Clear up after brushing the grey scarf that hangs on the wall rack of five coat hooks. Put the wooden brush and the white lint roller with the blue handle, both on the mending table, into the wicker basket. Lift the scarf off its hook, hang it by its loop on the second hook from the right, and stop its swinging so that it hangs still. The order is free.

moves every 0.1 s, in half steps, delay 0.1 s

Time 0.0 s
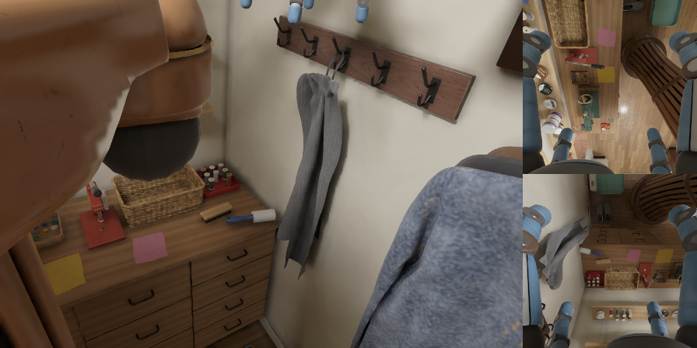C534 R521519424500600500402500522195t500390679i609500679m500609679r391500679e430498432 L416538480500600500598500478196t500610679i610500679m500390679r390500679e323510467

R500500496 L500498496
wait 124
R506512513504500494500t500502500i498500500m500498500r502500500e485502496 L511518504500492500500t500498500i498500500m500502500r502500500e498492496
R510526533508500488500t500508500i493500500m500493500r507500500e467506488 L521540513499482498500t500492500i492500500m500508500r508500500e497486493
R514538553512500482500t500512500i488500500m500488500r512500500e465532500 L526558524500474496500t500488500i488500500m500512500r512500500e503504501
R518548566516500476500t500511500i489500500m500489500r511500500 L531572532500468496500t500489500i489500500m500511500r511500500
R519554575517500473500t500508500i489500500m500489500r511500500 L538582538500464496500t500492500i489500500m500511500r511500500
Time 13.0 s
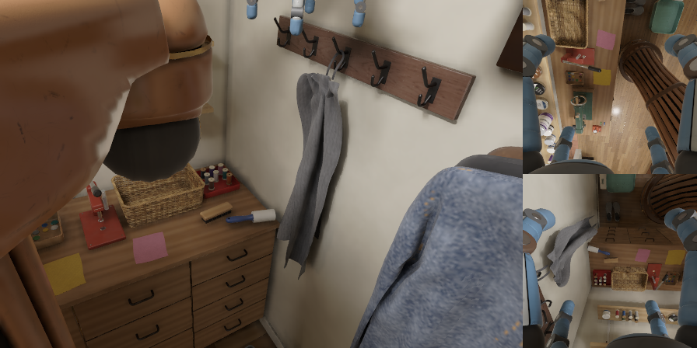C534 R524527435512599508403510522176t500402679i598500679m500598679r402500679e423504432 L422550485502600499600498497176t500598679i598500679m500402679r402500679e323510467

R520554576517500473500t500505500i489500500m500489500r511500500e451562502 L542584541500462496500t500495500i489500500m500511500r511500500
R523554573519500472500t500504500i489500500m500489500r511500500e445548489 L539582535501464493500t500495500i489500500m500511500r511500500
R523554568520500472500t500506500i489500500m500489500r511500500e453566497 L537580530501464493500t500494500i489500500m500511500r511500500
R520552566520500472500t500507500i489500500m500489500r511500500 L539578529502464495500t500493500i489500500m500511500r511500500
R520554567519500472500t500508500i491500500m500491500r509500500 L542578532502464495500t500492500i488500500m500512500r512500500
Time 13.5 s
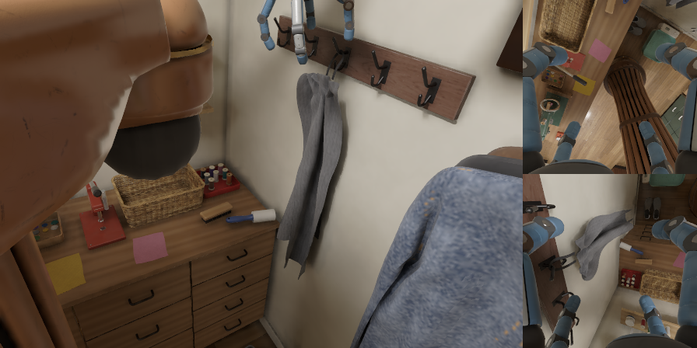C534 R530541455534592522407528525153t500410679i583500679m500583679r417500679e411521431 L431571495506600500596495529153t500589679i583500679m500417679r417500679e329520472

R523556568517502473500t500509500i496500500m500496500r504500500 L542582536502464495500t500492500i488500500m500512500r512500500
R522554567517500473500t500509500i497500500m500497500r503500500 L543586538502464495500t500491500i495500500m500505500r505500500
R518542551515500478500t500499500i495500500m500495500r505500500 L543584540502464495500t500491500i495500500m500505500r505500500
R512530532512500486500t500509500i478500498m500478498r522500498 L543584540501464493500t500491500r502500500
R506514513t500502500i500500499m500500499r500500499 L543582538501462493500t500500499i495500500m500505500r505500500
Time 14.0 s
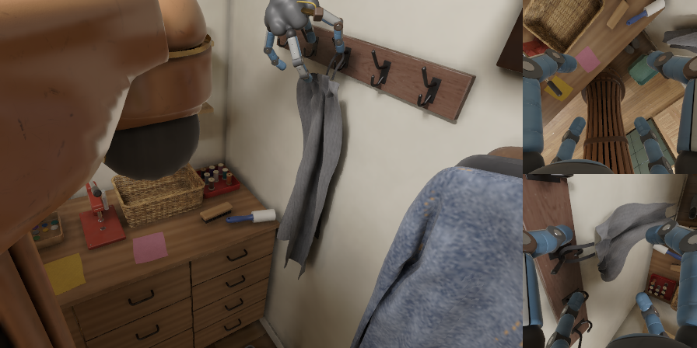C534 R536555474553578533416544531130t500420679i570500679m500570679r430500679e405543431 L444597508510600502577491563126t500574679i571500679m500429679r429500679e338531476

Rt500509499i495500499m500495499r505500499 L542582536502462495500t500489499i479500497m500521497r521500497
Rt500499500i511500501m500511501r489500501 L542582536502464495500t500496500i501500500m500499500r500500499
Rt500499500 L542584536502464495500i505500500m500495500r495500500e552560508
R504500498 L545586537502464495500
R504500498i503500500m500503500r497500500 L545586537502464495500t500501500
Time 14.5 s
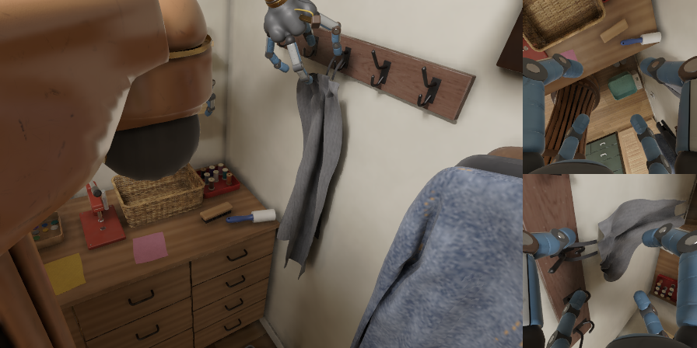C534 R536555474554577534416545531130t500425679i574500679m500574679r426500679e405544431 L454618518512599505553489584117t500569679i567500679m500433679r433500678e350545478

L545582537502462495500
L544578536502462495500
L544574536502464495500
L540572533502466495500
L532558523503474497500
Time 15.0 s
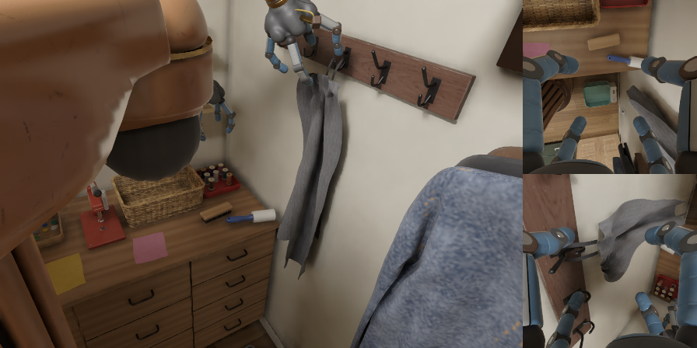C534 R536555475554577534416545531132t500424679i576500679m500576679r424500679e405544431 L467642530513599509517489598119t500570679i569500679m500431679r430500679e366558476

L521538513504482498500
L509518505504490498500
hold
L498498496
hold
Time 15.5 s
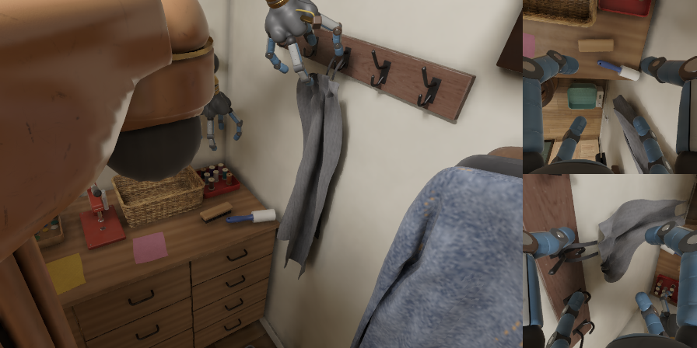C534 R536555475554577534416545531132t500424679i576500679m500576679r424500679e405544431 L470648533513598511508488599119t500570679i569500679m500431679r430500679e370561475

hold
hold
R503498497 L503498497
R502498495 L502496495
hold
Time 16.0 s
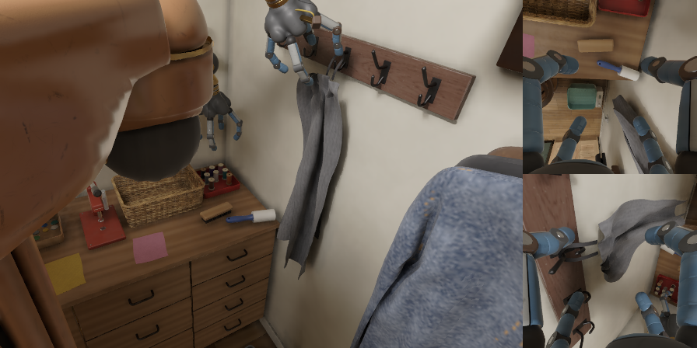C534 R537555475554577534416545531132t500424679i576500679m500576679r424500679e405544431 L471648533513598511508487599119t500570679i569500679m500431679r430500679e370561475

hold
hold
R514516503
R527534512
R535546520
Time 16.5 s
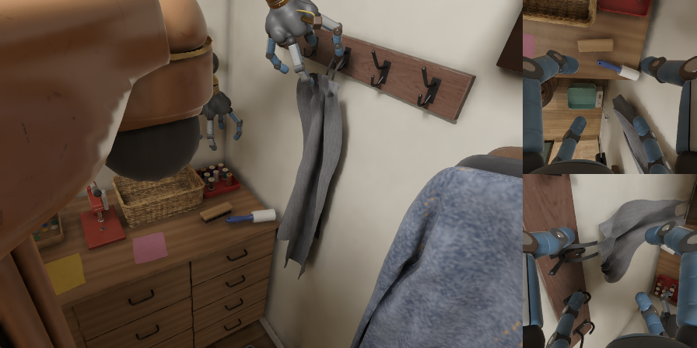C534 R539559476554577534416545531132t500424679i576500679m500576679r424500679e407545433 L470647532513598512508487599119t500570679i569500679m500431679r430500679e370560476

R538552523499498498500
R540552522
R539548520t500502500i498500500m500498500r502500500
R534540518t500508500i492500500m500492500r508500500
R527534512t500512500i489500500m500489500r511500500
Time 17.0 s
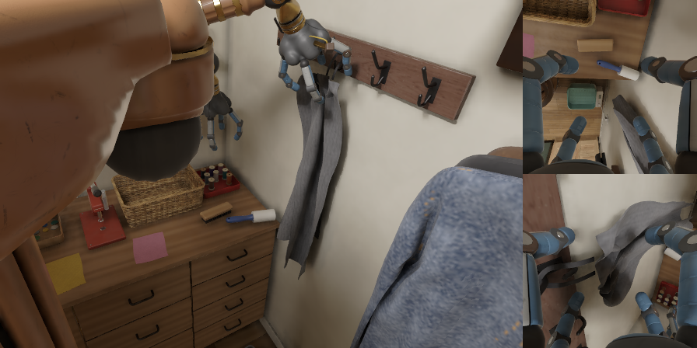C534 R549572483554577534416545530130t500425679i575500679m500575679r425500679e415552438 L471648533513598512508487599119t500570679i569500679m500431679r430500679e370560476

R515520504t500512500i488500500m500488500r512500500
Rt500512500i488500500m500488500r512500500
R499498494t500512500i488500500m500488500r512500500
Rt500513500i487500500m500487500r513500500
R498500496t500513500i487500500m500487500r513500500
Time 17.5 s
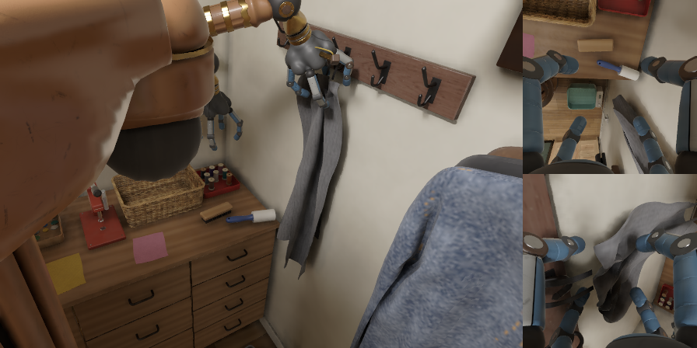C534 R552576484554577534416546530092t500445679i557500679m500557679r443500679e417554438 L471647532513598512508487599119t500570679i569500679m500431679r430500679e370560476

R499502498t500513500i487500500m500487500r513500500
Rt500513500i487500500m500487500r513500500
R501500497t500513499i487500499m500487499r513500499
R501500497t500513499i487500499m500487499r513500499
Rt500510500i487500500m500487500r513500500
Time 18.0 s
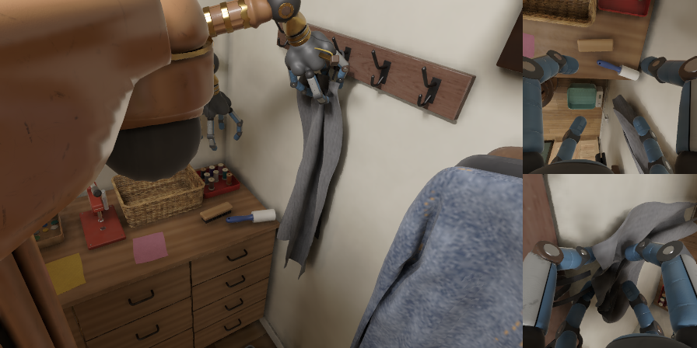C534 R552577484554577534416546530049t500467679i537501679m500536679r463500679e417554438 L471648533513598511508487599119t500570679i569500679m500431679r430500679e370560476

Rt500498500i498499500m500488500r513500500
Rt500503498i497499498m500499499r504500498
Rt500516492i483499491m499487492r520500489
R492494492498500505500t500528486i468500482m497474483r534501479
R487488490493500514500t500534480i459498474m497463475r545500470
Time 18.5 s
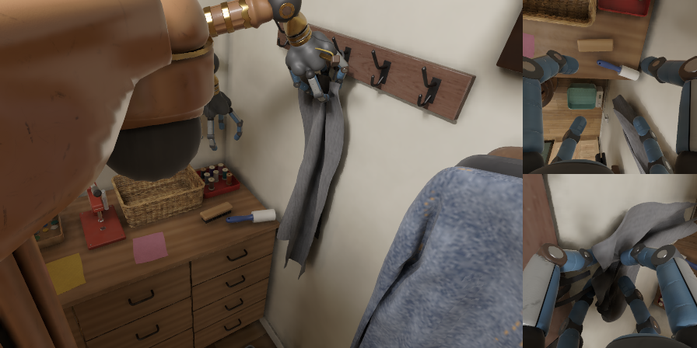C534 R552577484553578534416545530038t500469679i529503677m502527677r465500680e417552439 L471648533513598512508487599119t500570679i569500679m500431679r430500679e370560476

R486482487488498518500i471493482m495472482r545500470
R484480487486498519500t500529483i479494487m492480489r543499472
R484476487487500521500t500528483
R481474486485500522500i479493485m491480488r542498472
R483472486485500522500t500527484i478492485m490479488r541497473
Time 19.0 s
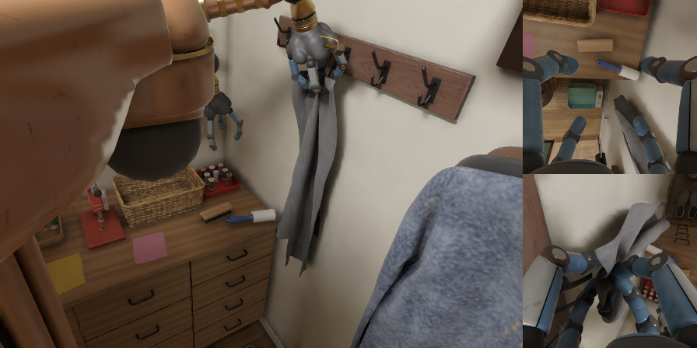C534 R547573481535591522408529524026t500473677i515507671m504519672r468501678e425538442 L471648533513598512508487599119t500570679i569500679m500431679r430500679e370560476

R483468486487500521500
R479458483491500515500i479491485m489480489r542497473
R473446479497500508500m489481489r543497472
R468448477498500505500
R468448477497500503500e496482495
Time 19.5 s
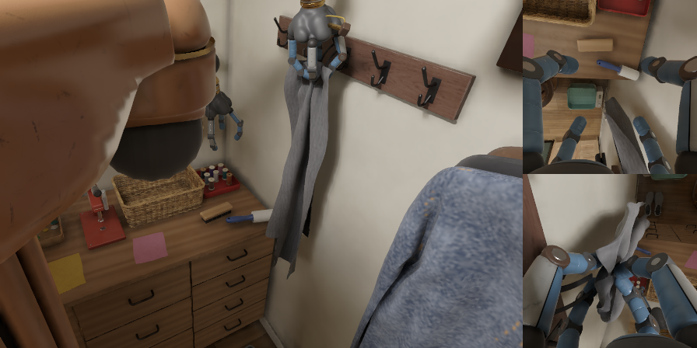C534 R542563477523596515405519523026t500473677i515507670m503519673r468499678e428526441 L471647532513598512508487599119t500570679i569500679m500431679r430500679e370560476

R464456472i479490484m488482489
R465466465499500503500
R490476448m487483490
R522486430497500503500
R542494421496500506500t500527483i479489485m486484491r543498471
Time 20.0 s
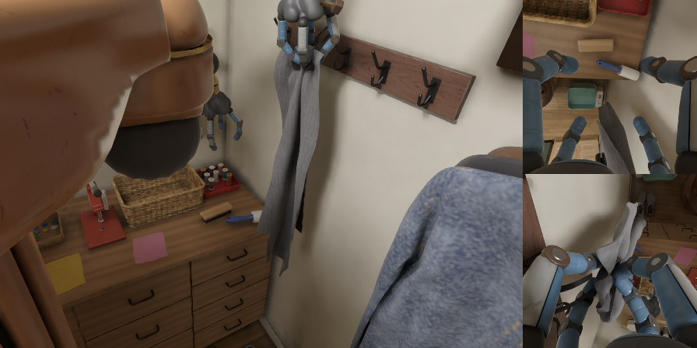C534 R536554466521597514404518522026t500473677i515507670m503519673r468499678e425521439 L470648533513598511508487599119t500570679i569500679m500431679r430500679e370560475

R549496422496500506500
R546498426
R539498429497500503500i480488485m486485492
R530496439497500503500
R521494452m485485492
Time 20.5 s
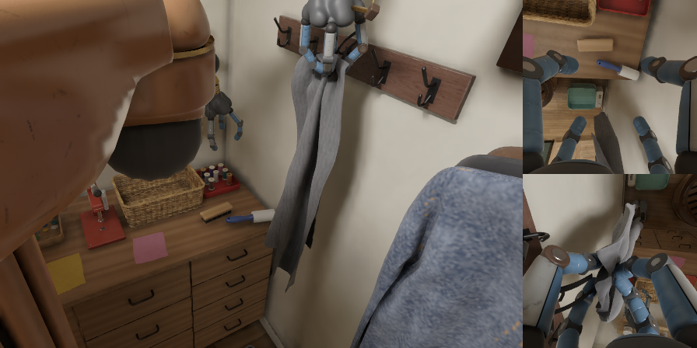C534 R548554446516598511403514522026t500473677i514507670m502519673r468498678e437513441 L471648532513598512508487599119t500570679i569500679m500431679r430500679e370560475

R510494472498500501500 L497498497
R500496489i480487485m484486493
hold
hold
Ri480486485m483487493
